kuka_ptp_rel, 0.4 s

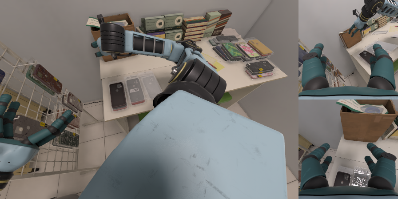R joints 21 64 -13 139 -154 101 -20, 479 -361 228, 69 -41 -59, -53 -85 -3, 87, tips 19 -51 131, 19 52 131, -19 52 131, -19 -52 131. L joints 5 17 -17 142 -118 59 -135, 393 -19 277, 40 -92 -7, -86 -34 -39, 112, tips 19 66 131, 19 -66 131, -19 -66 131, -19 66 131. Torso joints 555. Camera 85 -59 538, 25 -44 -86, -87 -50 0

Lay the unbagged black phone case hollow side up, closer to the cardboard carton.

R: PTP_REL {A1 11.67, A2 -3.68, A3 -23.18, A4 -0.20, A5 1.97, A6 9.60, A7 17.71}
R: GRIP(87.1)
L: PTP_REL {A1 -0.16, A2 0.04, A3 0.01, A4 0.01, A5 0.03, A6 -0.09, A7 -0.14}
